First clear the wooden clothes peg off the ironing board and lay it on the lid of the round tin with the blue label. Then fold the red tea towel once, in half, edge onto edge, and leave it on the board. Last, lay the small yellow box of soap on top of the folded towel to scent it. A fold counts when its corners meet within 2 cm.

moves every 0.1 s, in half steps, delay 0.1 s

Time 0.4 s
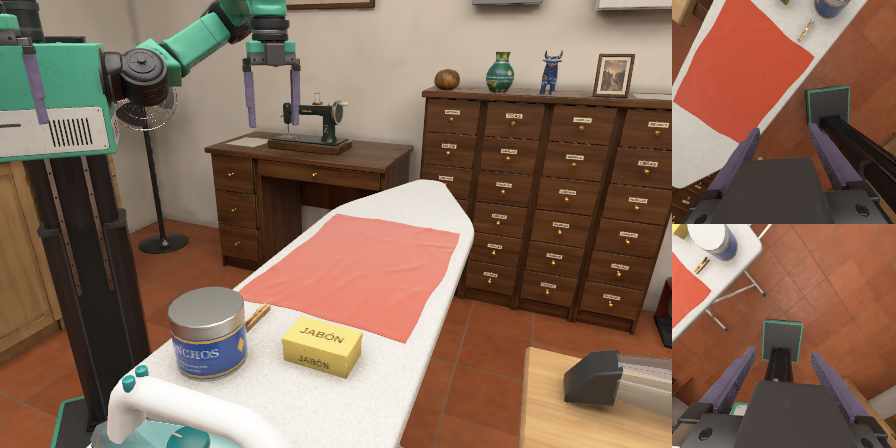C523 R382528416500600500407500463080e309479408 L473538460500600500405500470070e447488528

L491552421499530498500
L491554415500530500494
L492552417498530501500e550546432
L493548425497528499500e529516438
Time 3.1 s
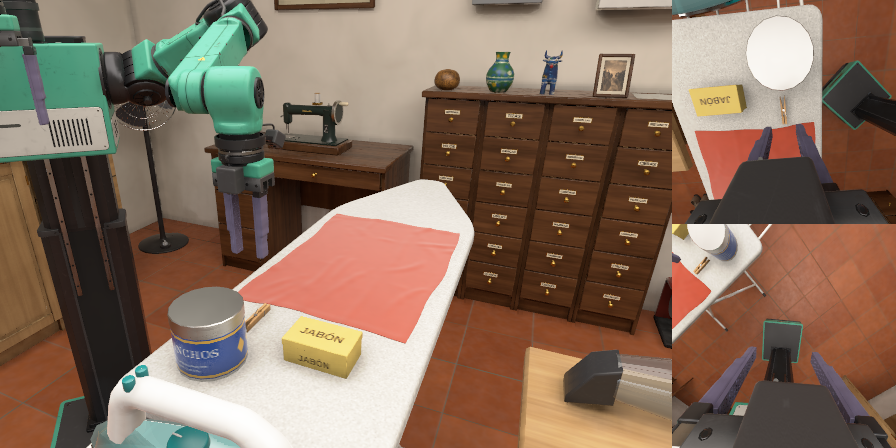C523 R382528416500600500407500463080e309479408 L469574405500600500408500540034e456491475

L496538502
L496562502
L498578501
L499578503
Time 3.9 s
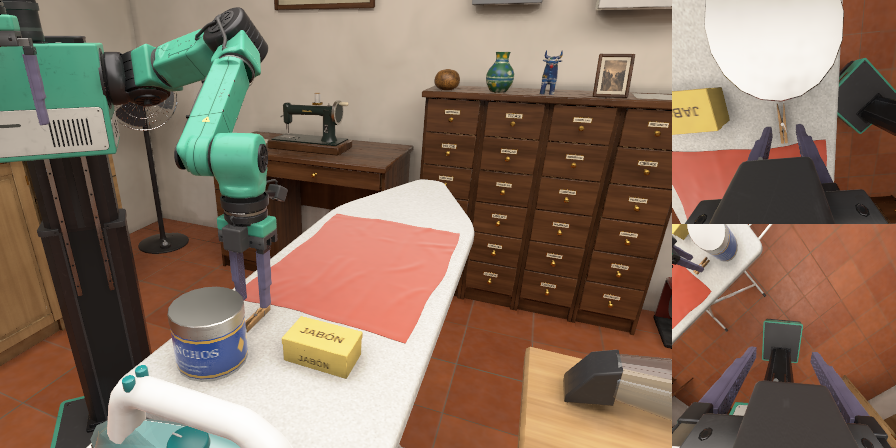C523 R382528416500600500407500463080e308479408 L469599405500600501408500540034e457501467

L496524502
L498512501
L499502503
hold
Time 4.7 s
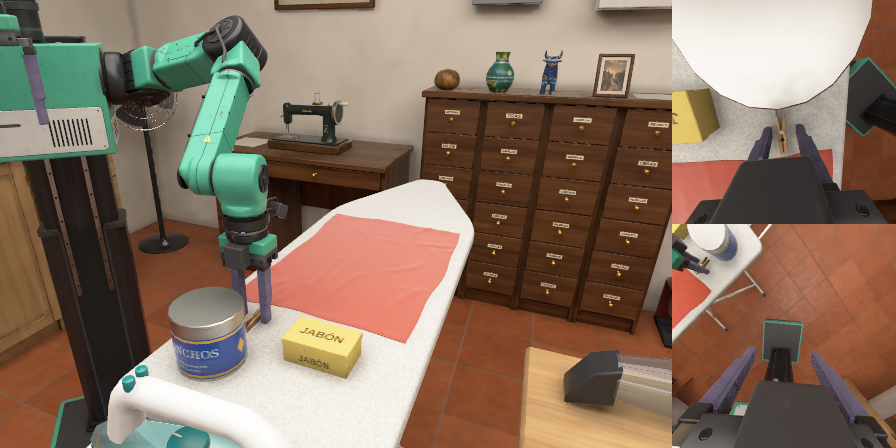C523 R382528416500600500407500463080e308479408 L469604405500600500408500540012e457503466

hold
hold
hold
hold
L496480502
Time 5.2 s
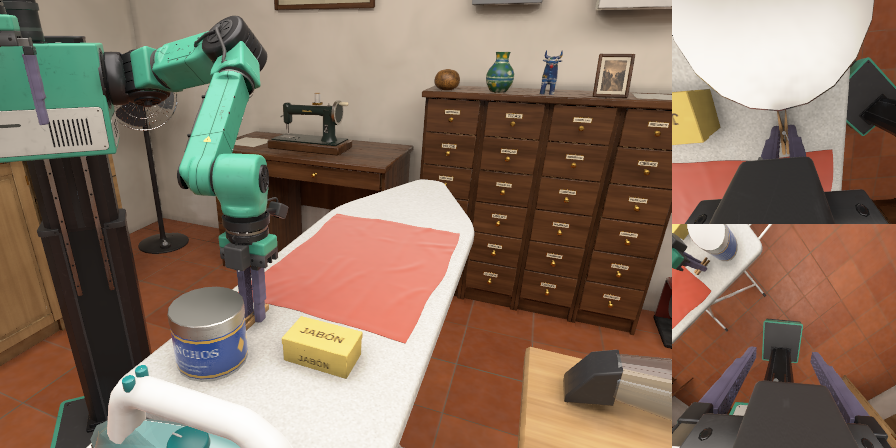C523 R382528416500600500407500463080e308479408 L469604405500600500408500540011e457503466

L496460502
L497440503
L497426503
L496418502
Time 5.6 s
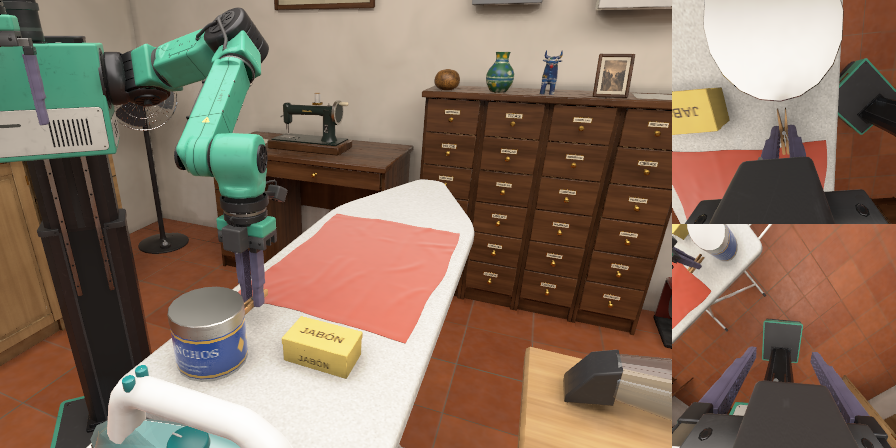C523 R382528416500600500407500463080e309479408 L469593405500600500408500540011e457498470

L498418501
L498430501
L498446501
L498468501
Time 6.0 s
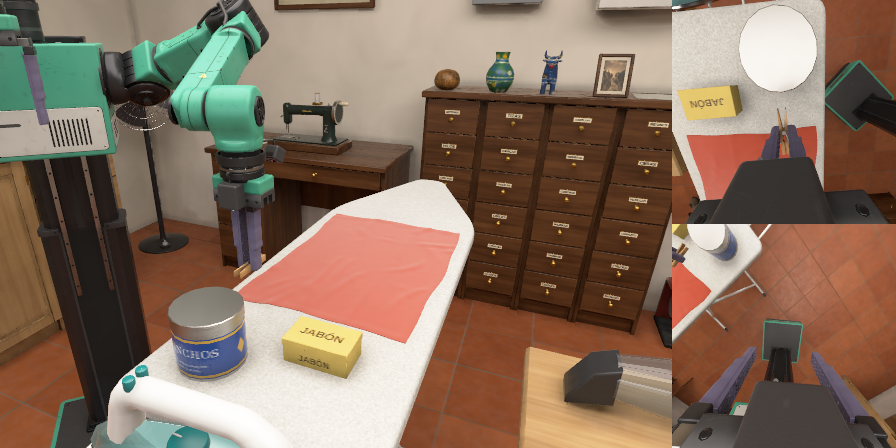C523 R382528416500600500407500463080e308479408 L469578405500600500408500540011e457493474

hold
hold
hold
hold
L486496482496508495500
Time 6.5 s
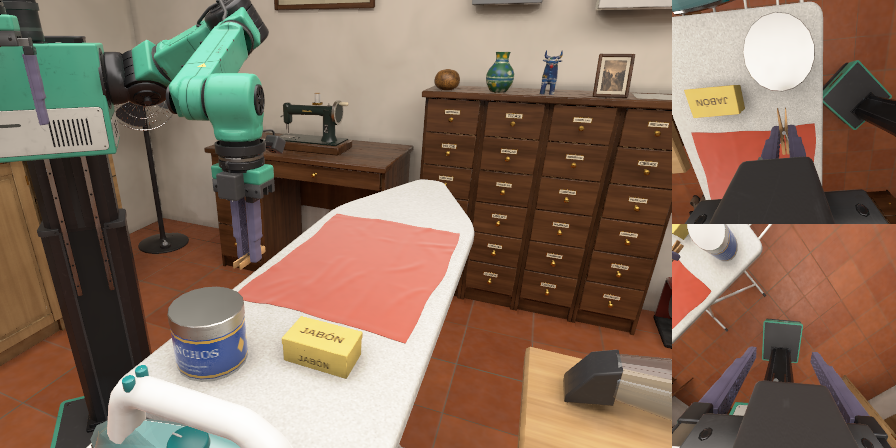C523 R382528416500600500407500463080e308479408 L469577404500600500408500540011e457492474

L476494458492516490500
L467492440488520487500
L462492429488522486500
L462494429488522486500
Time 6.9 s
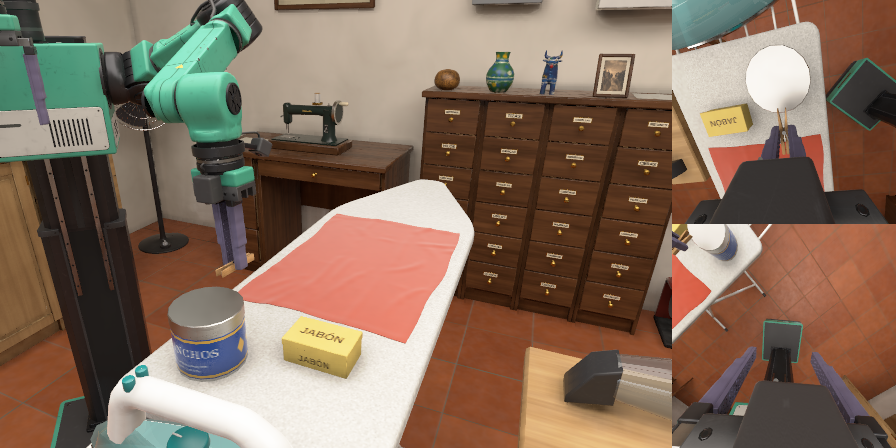C523 R382528416500600500407500463080e309479408 L463576393508599493415510552011e453491467

L467494436487522488500e484508467
L477504455490516491500e493514477
L485516474493510494500
L493522488
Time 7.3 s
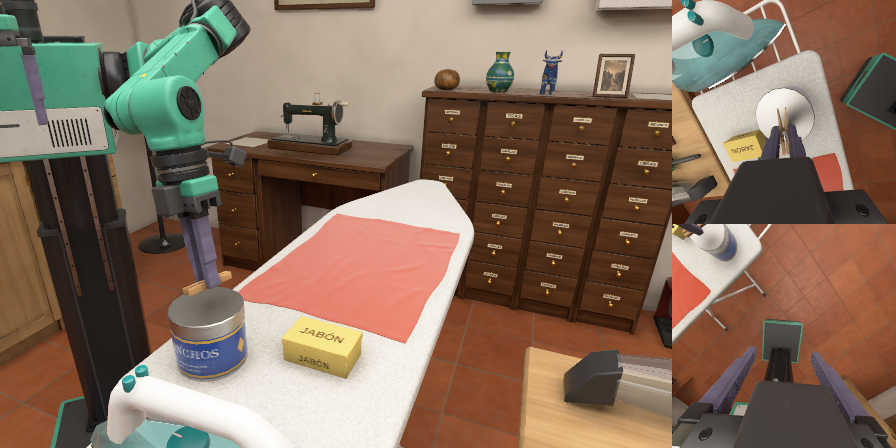C523 R382528416500600500407500463080e308479408 L458578382514598485423520561011e450493461

L496522495497502499500
L496514500
hold
hold
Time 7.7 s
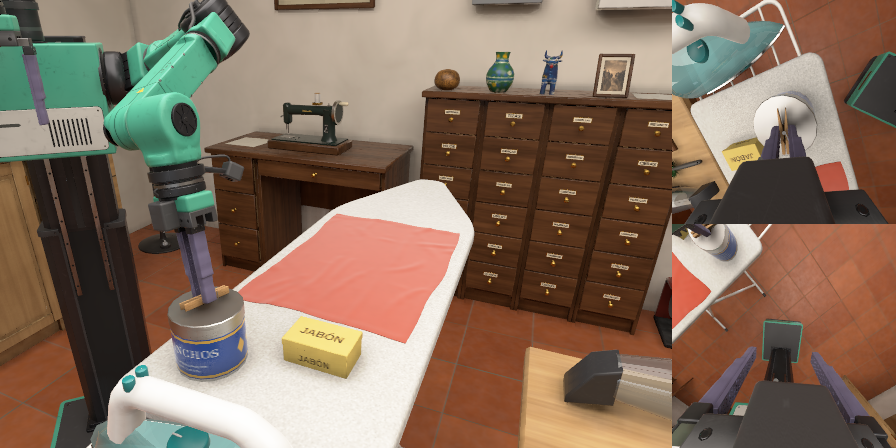C523 R382528416500600500407500463080e308479408 L458581381514598484423521561011e450494460

L499496503
hold
hold
L499496503500500500513
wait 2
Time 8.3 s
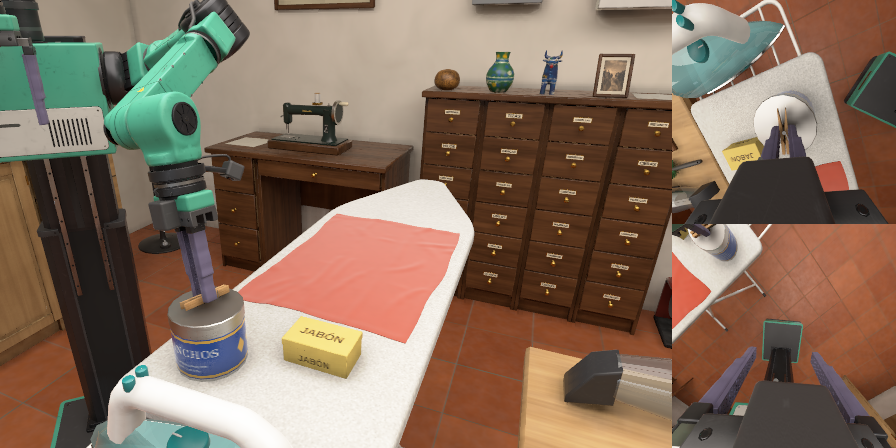C523 R382528416500600500407500463080e308479408 L458580381514598485423520561023e450494460

L498494501
L499474503
L499456509500498500500
L504456526498488501500
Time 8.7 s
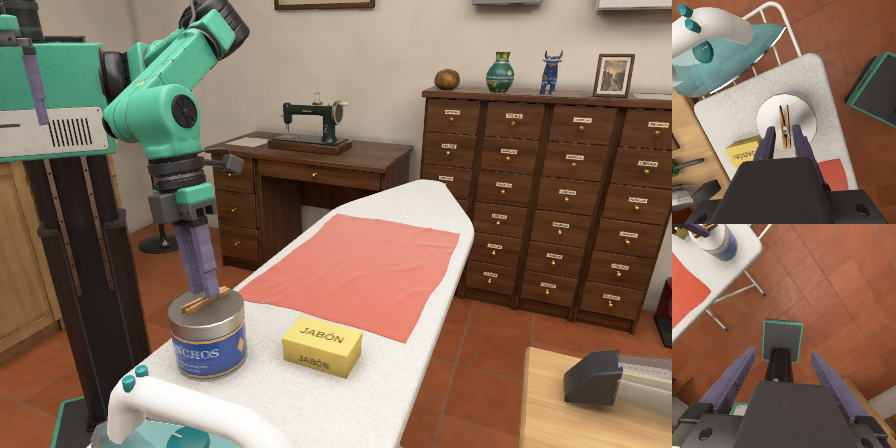C523 R382528416500600500407500463080e308479408 L458576382514598485423521561024e450492462

L512466545498476501500
L518478560499468503500
L522488569500466504500
L523494573500464504500
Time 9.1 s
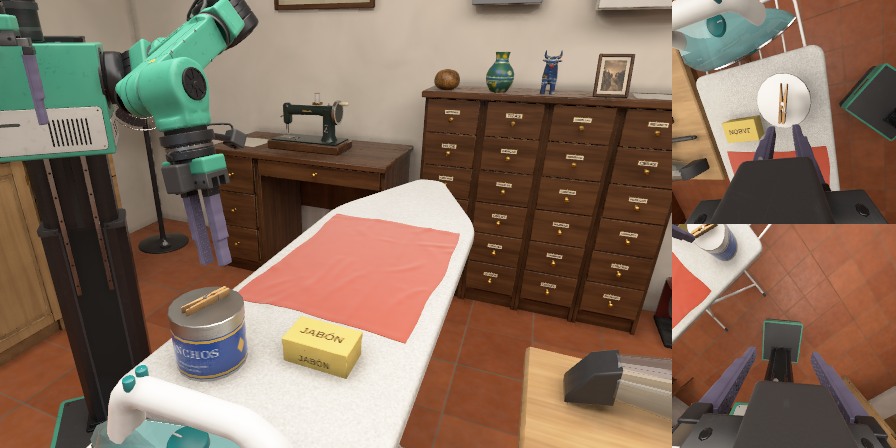C523 R382528416500600500407500463080e308479408 L462570395515598486410520540024e454488473

L523496573500464504500
L521498571500462504500
L521498571499462503500
L522500573501462502500
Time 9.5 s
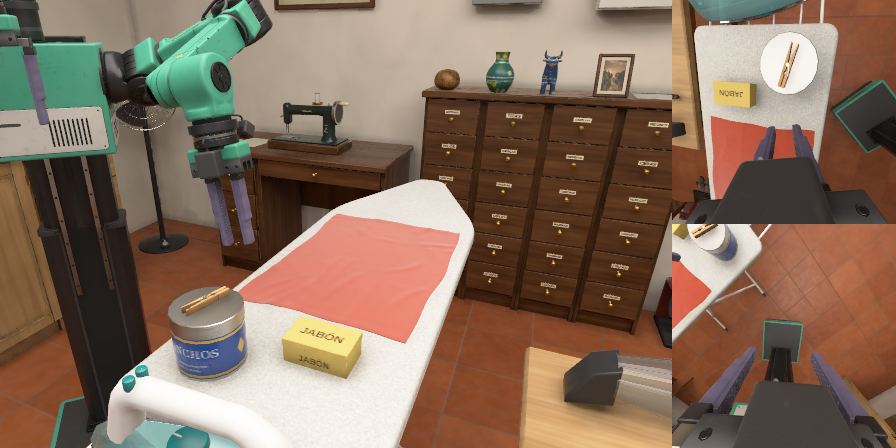C523 R382528416500600500407500463080e308479408 L467570408516598488403518517024e458489487

L522504573502464504500
L523508573500464504500
L523508571499462503500
L523510571501462502500
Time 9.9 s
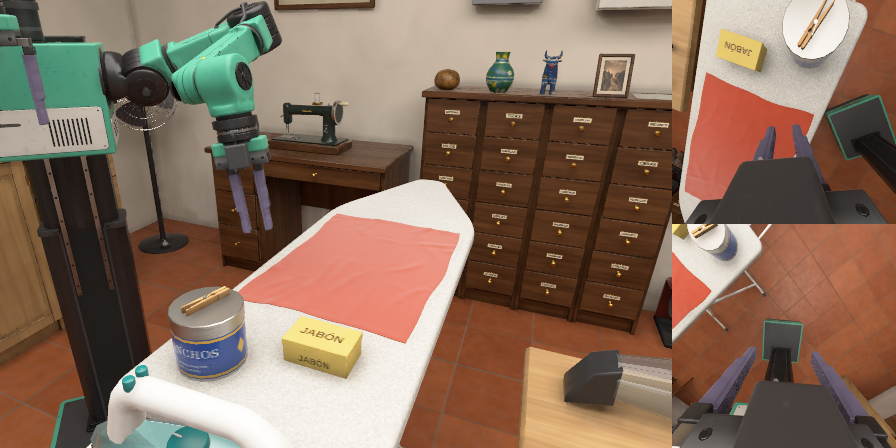C523 R382528416500600500407500463080e308479408 L472572423515598491402514490024e462497501

L523510571501464502500e505562560
L517510562501468502500e497536551
L512510556501472502500
L513508557503472501500
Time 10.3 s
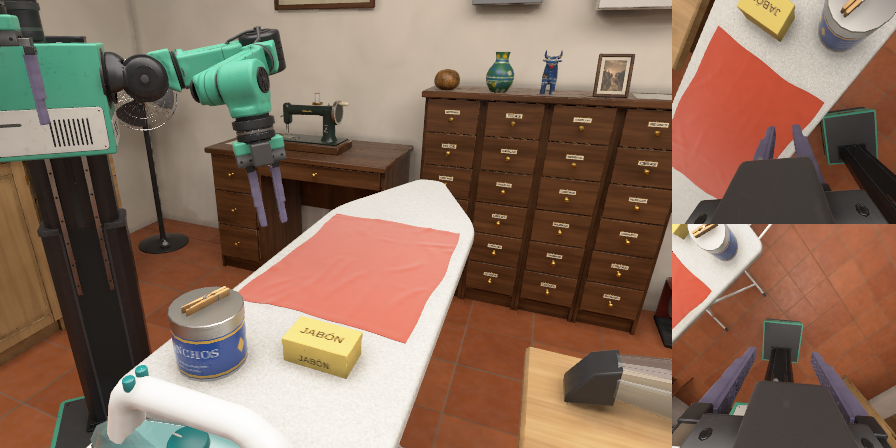C523 R382528416500600500407500463080e308479408 L476574435515599494406512467024e461502513

L516508565502468504500
L520510570500466504500
L523510571499464503500
L521510571499464503500
